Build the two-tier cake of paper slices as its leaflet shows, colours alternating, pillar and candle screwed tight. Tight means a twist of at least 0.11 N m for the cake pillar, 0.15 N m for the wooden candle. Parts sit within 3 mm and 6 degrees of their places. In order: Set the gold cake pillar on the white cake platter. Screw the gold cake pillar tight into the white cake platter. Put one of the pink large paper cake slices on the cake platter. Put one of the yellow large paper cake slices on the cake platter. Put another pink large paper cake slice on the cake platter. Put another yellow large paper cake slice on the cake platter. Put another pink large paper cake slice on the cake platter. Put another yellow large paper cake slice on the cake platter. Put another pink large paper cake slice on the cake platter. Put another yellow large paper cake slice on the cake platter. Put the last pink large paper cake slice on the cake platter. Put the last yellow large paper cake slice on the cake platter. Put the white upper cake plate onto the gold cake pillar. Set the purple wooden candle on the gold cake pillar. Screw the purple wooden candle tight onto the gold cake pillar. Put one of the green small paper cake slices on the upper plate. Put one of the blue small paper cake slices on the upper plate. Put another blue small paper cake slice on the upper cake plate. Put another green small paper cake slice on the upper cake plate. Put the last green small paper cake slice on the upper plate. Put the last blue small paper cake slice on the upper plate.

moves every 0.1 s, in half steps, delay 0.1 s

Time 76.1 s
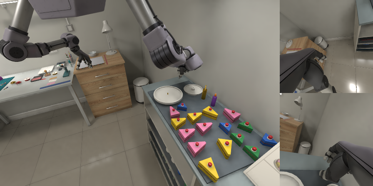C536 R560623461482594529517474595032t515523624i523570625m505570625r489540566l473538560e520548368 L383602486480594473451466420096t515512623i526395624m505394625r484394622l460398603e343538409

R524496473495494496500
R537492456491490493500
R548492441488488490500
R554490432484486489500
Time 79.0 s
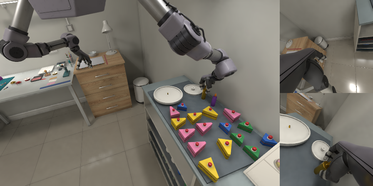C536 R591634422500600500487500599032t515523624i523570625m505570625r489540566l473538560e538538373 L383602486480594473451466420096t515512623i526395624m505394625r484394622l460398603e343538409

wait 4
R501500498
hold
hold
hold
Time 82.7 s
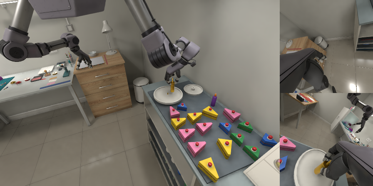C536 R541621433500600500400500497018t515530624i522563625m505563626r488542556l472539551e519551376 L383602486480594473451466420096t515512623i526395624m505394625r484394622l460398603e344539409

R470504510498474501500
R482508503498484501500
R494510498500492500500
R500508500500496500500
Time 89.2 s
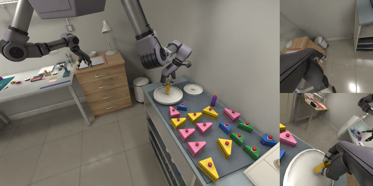C536 R536626435500600503402501479017t515530625i522563625m505563626r488543556l472540551e510556384 L383601486480594473451466420096t515512623i526395624m505394625r484394622l460398603e343538409

R498498499
hold
hold
hold
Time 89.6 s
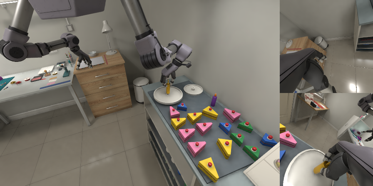C536 R536625435500600503402501479018t515530625i522563625m505562626r488543556l472540551e510556383 L383602486480594473451466420096t515512623i526395624m505394625r484394622l460398603e343538409

hold
R500494500
R500490500
hold
hold
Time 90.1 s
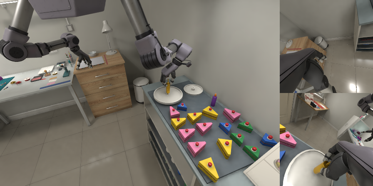C536 R536624435500600503402501479018t515530625i522563625m505563626r488543556l472540551e510556383 L383602486480594472451466420096t515512623i526395624m505394625r484394622l460398603e343538409

hold
R498500499
R494502500501500498500
R494504500
R496504499
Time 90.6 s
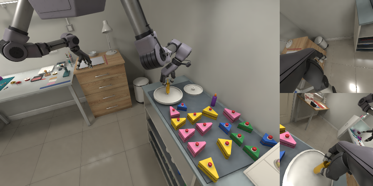C536 R535625435501600503402502479018t515530625i522563625m505563626r488543556l472540551e510556383 L383602486480594473451466420096t515512623i526395624m505394625r484394622l460398603e343538409

R500504500
R500504500
R500506500
R500506500
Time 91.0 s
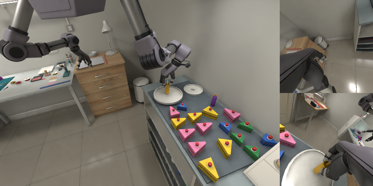C536 R535626435501600503402502479018t515530625i522563625m505562626r488543556l472540551e509556383 L383602486480594473451466420096t515512623i526395624m505394625r484394622l460398603e343538409

R500500500
hold
R501500498
hold
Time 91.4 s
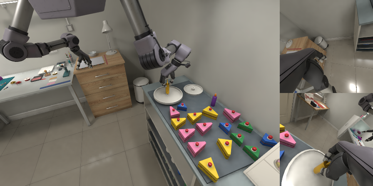C536 R535626435501600503402502479018t515530624i522563625m505563626r488543556l472540551e509556383 L383602486480594473451466420096t515512623i526395624m505394625r484394622l460398603e343538409

hold
hold
R500496500
R500492500
hold
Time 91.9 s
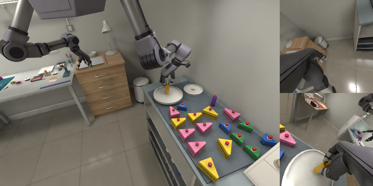C536 R535625435501600503402502479018t515530624i522563625m505563626r488543556l472540551e509556383 L383602486480594473451466420096t515512623i526395624m505394625r484394622l460398603e343538409

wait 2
R501500498
R503502497
R503504497
R500504500
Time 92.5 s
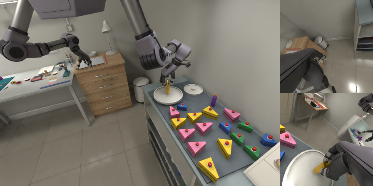C536 R535625434501600503402502479018t515530624i522563625m505563626r488543556l472540551e509556382 L383602486480594473451466420096t515512623i526395624m505394625r484394622l460398603e343538409

R500504500
R500504500
R500506500
R500508500
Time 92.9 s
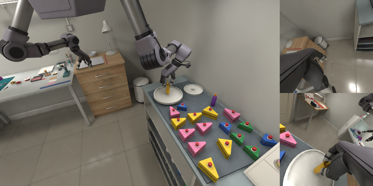C536 R535626434501600503402502479018t515530624i522563625m505563626r488543556l472540551e509556382 L383602486480594473451466420096t515512623i526395624m505394625r484394622l460398603e343538409

R500508500
R500508500
R501508498
R501508498
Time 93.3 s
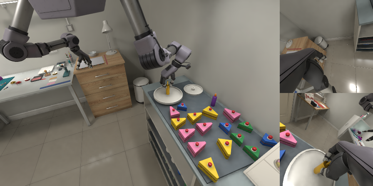C536 R535628434501600503402502479018t515530624i522563625m505563626r488543556l472540551e509556383 L383602486480594473451466420096t515512623i526395624m505394625r484394622l460398603e343538409

R499498498
hold
hold
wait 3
R499500498500528500500t502516495i500494498
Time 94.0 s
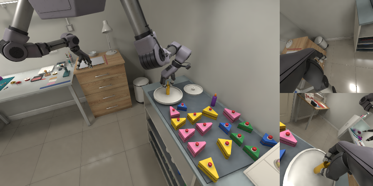C536 R535628434501600503402502479018t515529625i522562625m505562626r488543556l472540551e509556384 L383601486480594473451466420096t515512623i526395624m505394625r484394622l460398603e343538409

R497500497500558500500t502518495m500492496
R497500497500582500500
R497500497500600500500m500491496
R497500497500606500500i500493498
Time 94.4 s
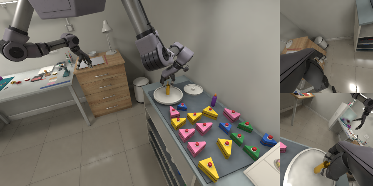C536 R535628434503600502401502517017t515530625i522562625m505562626r488543556l472540551e512553373 L383601486481594473451466420096t515512623i526395624m505394625r484394622l460398603e343538409

R497500497500610500500
R497500497502610501500
R497500497502608501500
R496500499502608499500
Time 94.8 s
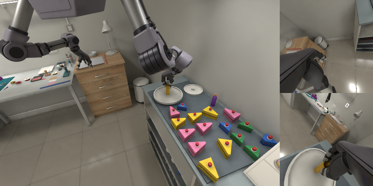C536 R535628434503600499444503583017t514530625i522563625m505563626r488543556l472540551e509547355 L383602486481594472451466420096t515512623i526395624m505394625r484394622l460398603e343538409

R496500499501610498500
R498500499501606498500
R498502499501604498500
R498502499499604498500
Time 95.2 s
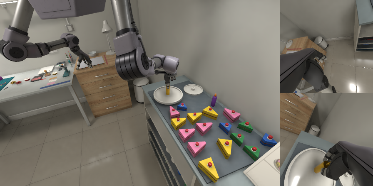C536 R535628435501600497522503598017t515531625i522563625m505563626r488543556l472540551e488548351 L383601486480594473451466420096t515512623i526395624m505394625r484394622l460398603e343538409

R498502499499604498500
R498502499499604498500
R498502499499608498500
R501502498499608498500
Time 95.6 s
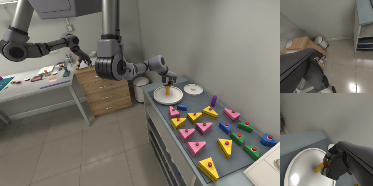C536 R535628435499600497584503554017t515531625i522564625m505563626r488543556l472540551e469553362 L383602486480594473451466420096t515512623i526395624m505394625r484394622l460398603e343538409

R501502498499610498500
R501500498496610499500
R501500498496608499500
R501500498498608499500
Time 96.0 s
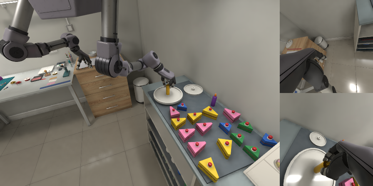C536 R535628435497600498597502475017t516531625i522564625m505563626r488543556l472540551e465557379 L383602486480594473451466420096t515512623i526395624m505394625r484394622l460398603e343538409

R499500498498610499500
R499500498498608501500
R499502498498608501500
R499500498498590501500
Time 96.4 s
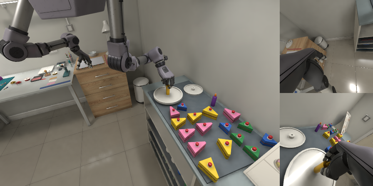C536 R535628435497600501548502412017t516531625i522564625m505562626r488543556l472540551e474560395 L383601486480594473451466420096t515512623i526395624m505394625r484394622l460398603e343538409

R497500497498566501500
R497500497498540501500
R498500499499516502500
hold
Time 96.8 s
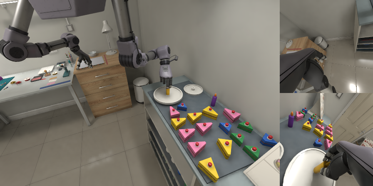C536 R535628435498600501497501400017t516530625i522563625m505562626r488543556l472540551e485561401 L383602486481594473451466420096t515512623i526395624m505394625r484394622l460398603e343538409

hold
R499500498499498502500t501515495i500493498m500493497
R499502498499496502500t500506498i500497499m500497499
R497502497500494500500t500499500i500501500m500501500
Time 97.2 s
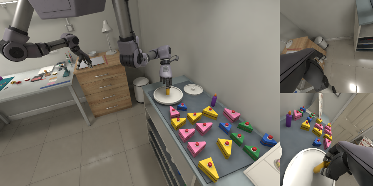C536 R535628435497600501496501400017t516530625i522563625m505562626r488543556l472540551e485561401 L383602486480594473451466420096t515512623i526395624m505394625r484394622l460398603e343538409

R497502497500488500500
R498502499500466500500i500501500m500501500
R498500499500442500500t500501500i500501500m500502500
R498500499500418500500t500499500i500503500m500503500
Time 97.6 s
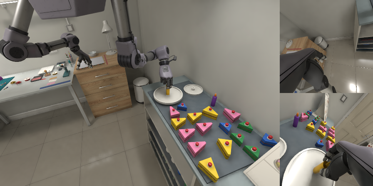C536 R535628435497600501515501401021t516528625i522565625m505563626r488543556l472540551e483561400 L383602486480594473451466420096t515512623i526395624m505394625r484394622l460398603e343538409

R500500500501402498500t500496499i500505500m500506500r500499502l500499502
R500500500501396498500t499496499m500504500r500499505l501498505
R498500501502394499500t499498499i500502500r500499505l501497505
R498500501503394497500t499500500r500499505l500498505
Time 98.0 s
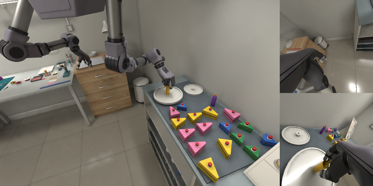C536 R535628435496600498577502436029t516524624i523570625m505568626r488542559l473539554e470560391 L383602486480594472451466420096t515512623i526395624m505394625r484394622l460398603e343538409

R498498499503394497500i500499500r500499505l500499504
R500498500505390497500r500499504l500500503
R502498501504390499500t500501500r500499503
R500498500504392499500
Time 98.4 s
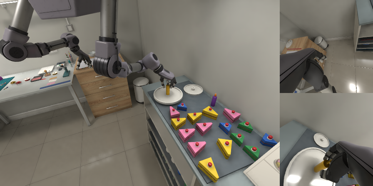C536 R534629435498600498599502511029t515525624i522569625m505568626r489541565l473537559e464555373 L383602486480594472451466420096t515512623i526395624m505394625r484394622l460398603e343538409

R500498500504396499500l500500501
R501498498504396499500
R502496499504398501500
R502496501504396501500
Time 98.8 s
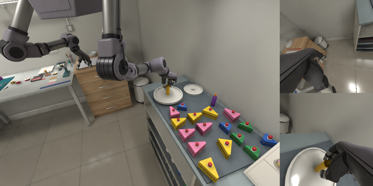C536 R534629434499600498563502578028t515525624i522569625m505569626r489540566l473537560e472551357 L383601486480594472451466420096t515512623i526395624m505394625r484394622l460398603e343538409

R501496502504398501500
R501496502502398501500
R502496501501396502500
R502498501501392502500
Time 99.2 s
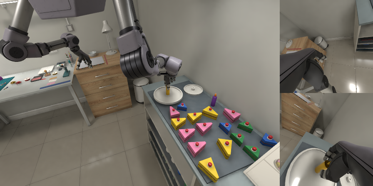C536 R534629434501600498491502600028t515525624i522569625m505569626r489540566l473537560e495547349 L383602486480594472451466420096t515512623i526395624m505394625r484394622l460398603e343538409

R503496503501392502500
R503496503501392502500
R503496503501392502500
R501498502501392502500
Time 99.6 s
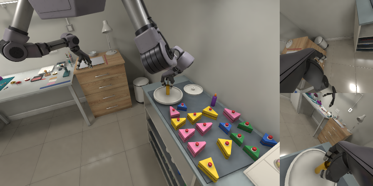C536 R535629434501600499422501562028t515525624i522569625m505569626r489540566l473537560e512548359 L383602486480594473451466420096t515512623i526395624m505394625r484394622l460398603e343538409

R501498502499396502500
R501500502498402501500
R501500502498414501500
R501498502498436501500
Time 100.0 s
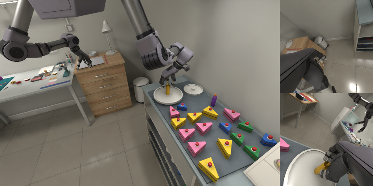C536 R535628434500600500400500493028t515525624i522569625m505569626r489540566l473537560e511555380 L383602486480594473451466420096t515512623i526395624m505394625r484394622l460398603e344538408

R499498502498458499500
R499498502498480499500
R500500500500492500500
hold
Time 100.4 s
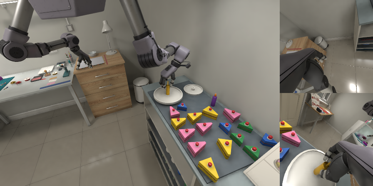C536 R535628434499600500406499467028t515525624i522569625m505569626r489540566l473537560e507558389 L383602486480594473451466420096t515512623i526395624m505394625r484394622l460398603e343538409

hold
Rm500498499
R502500501500502500500t500504500i500497500m500494499
R500500500500504500500t500505500i500496500
R500498500500504500500m500496500
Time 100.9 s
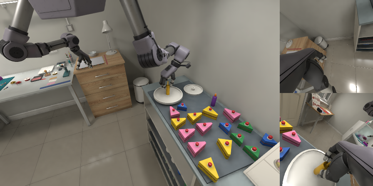C536 R535628434499600500406499467026t515526624i522568625m505566625r489540566l473537560e507558389 L383602486480594473451466420096t515512623i526395624m505394625r484394622l460398603e343538409

R500500500500506500500t500499500i500496500m500496500
R500500500500512500500i500496500m500496500
R499500498500532500500i500496500m500501500
R501500498500556500500i500496500m500501500
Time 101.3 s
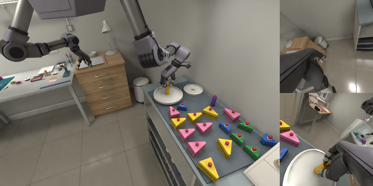C536 R535628434499600500404499472021t515526625i522563625m505562625r489540566l473537560e508557388 L383602486480594473451466420096t515512623i526395624m505394625r484394622l460398603e343538409

R502500499500582500500i500496500
R500500500500602500500t501506499i500499499m500497499
R499500502501610498500t501512497i500496498m500493497r500500498l500500498
R501500502502610499500t501517495i499493497m500490496r500500497l500500497
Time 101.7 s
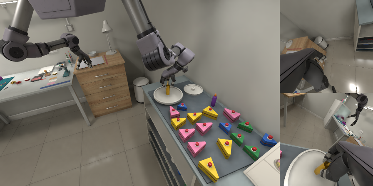C536 R535628434500600499404500529020t515527624i522561625m505564626r489540566l473537560e513553372 L383602486481594472451466420096t515512623i526395624m505394625r484394622l460398603e343538409

R501500502504610499500m500490496
R501498502502610499500r500500497l500500497
R503498503502610499500m500490496r500500497
R504498501503608497500l500500498
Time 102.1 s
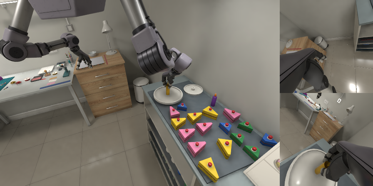C536 R534629434499600499458501591017t515530624i522561625m505563625r489540563l473537556e507546353 L383602486480594472451466420096t515512623i526395624m505394625r484394622l460398603e343538409

R504498501501606496500r500500497l500500498
R504500499501602496500
R505500497499600496500i499492498r500501497l500501498
R505500497499600498500
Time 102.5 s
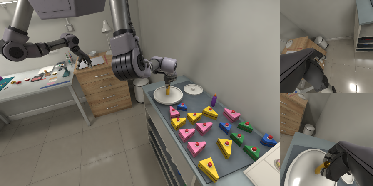C536 R534628435499600500535500594017t516530624i522561625m505563625r489540559l473537554e485549351 L383601486480594473451466420096t515512623i526395624m505394625r484394622l460398603e343538409

R503500497499602498500
R504500495497606497500r500501499l500501499
R504502495497608497500
R504502495497612497500
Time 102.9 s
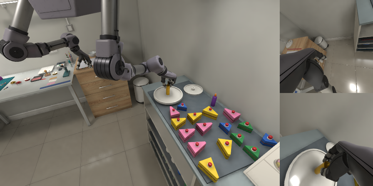C536 R535628435499600500590501543017t516530624i522561625m505563625r488541557l473538552e467553363 L383601486480594473451466420096t515512623i526395624m505394625r484394622l460398603e343538409

R502502492498610499500t499514496r500501499l500501499
R502500492498612499500
R500500494498610501500
R498502493498608501500
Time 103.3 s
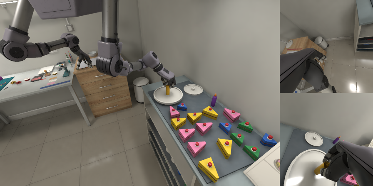C536 R536628435500600501592500461017t516529624i522560625m505562625r488543556l472540551e465558382 L383601486480594473451466419096t515512623i526395624m505394625r484394622l460398603e343538409

R498500493498608501500
R495500495498608501500
R495500495498596501500
R495500496497572503500
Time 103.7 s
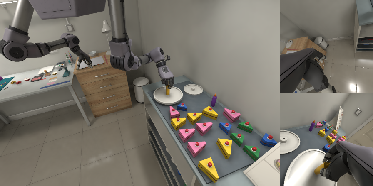C536 R536628435501600501532501405017t516529624i522560625m505562625r488543556l472540551e477561397 L383602486480594473451467420096t515512623i526395624m505394625r484394622l460398603e343538409

R494500498497546503500
hold
hold
R498500499500500500500
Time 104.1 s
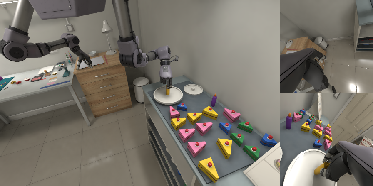C536 R536628434500600499496499400017t516529624i522560625m505562625r488543556l472540551e485561402 L383602486481594473451466420096t515512623i526395624m505394625r484394622l460398603e343538409

Rt498516496i500494498m500492497
hold
hold
hold
R498500499500500500500
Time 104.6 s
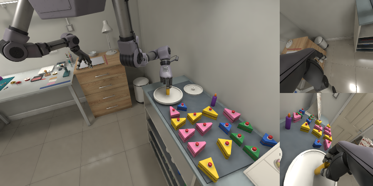C536 R536628434500600499495499400017t515529624i522560625m505562625r488543556l472540551e485561402 L383602486480594473451466420096t515512623i526395624m505394625r484394622l460398603e343538409

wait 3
Rt500510497i500496499m500494498
Rt500502500i500499500m500499500
Rt500499500i500501500m500501500
hold
Rt499500500i500501500m500501500
Rt499500500i500501500m500501500
Rt499497500i500504500m500504500
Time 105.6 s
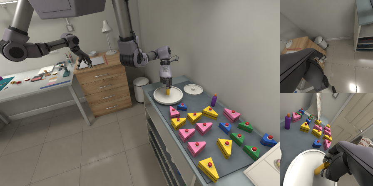C536 R536628434500600499495499400021t515526625i522561625m505564626r488543556l472540551e485561402 L383602486480594473451466420096t515512623i526395624m505394625r484394622l460398603e343538409

Rt500494500i501510500m500507500r500499504l500499503
Rt500494499i501508500r500498506l500499504
Rt501498500r500497507l500499504
Rt500502500r500499505l500499505
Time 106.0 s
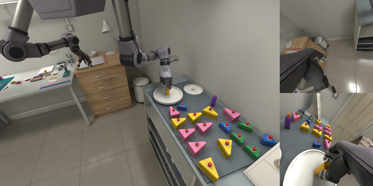C536 R536628434500600499495499400034t515521624i523570625m505570626r488541560l473539554e485561402 L383602486480594473451466420096t515512623i526395624m505394625r484394622l460398603e343538409

Rr500500504
Rt500502500r500500503l500499503
hold
Rl500500501
hold
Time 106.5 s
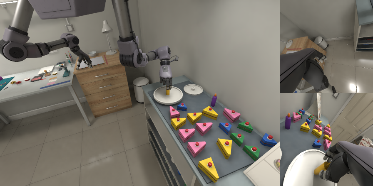C536 R536628434500600499495499400032t515523625i523570625m505571626r489540566l473538559e485561402 L383602486480594473451466420096t515512623i526395624m505394625r484394622l460398603e343538409

hold
R498500499500498500500t500502500i500498500m500498500
R496500499501494502500t501505499m500497499
R496500501501492502500t500502500i500499500m500498500
R499500502500490500500m500499500
R499500502500468500500t500499500
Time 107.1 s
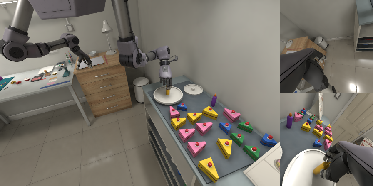C536 R535628434499600500499500400027t515526624i522569625m505568625r489540566l473538559e484561401 L383602486480594472451466420096t515512623i526395624m505394625r484394622l460398603e343538409

R500500500500444500500
R498502501501420498500
R497502503502402499500
R496500501502396499500
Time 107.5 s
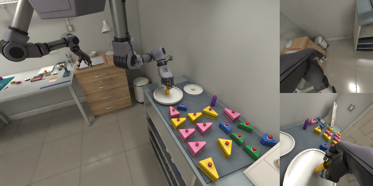C536 R536628435500600500538500407028t515525624i522569625m505568625r489540566l473538559e476561398 L383602486480594473451466420096t515512623i526395624m505394625r484394622l460398603e343538409

R496500499502394499500
R496500499502392499500
R498498499502394499500
R498498499502392499500
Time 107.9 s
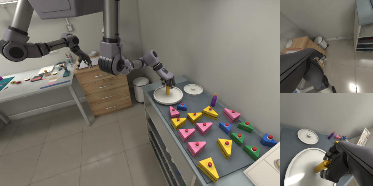C536 R534629435499600500592501461028t515525624i522569625m505568625r489540566l473538559e464558382 L383602486480594472451466420096t515512623i526395624m505394625r484394622l460398603e343538409

R496498499502394499500
R499498498502394499500
R501498496504394501500
R501498496504398501500
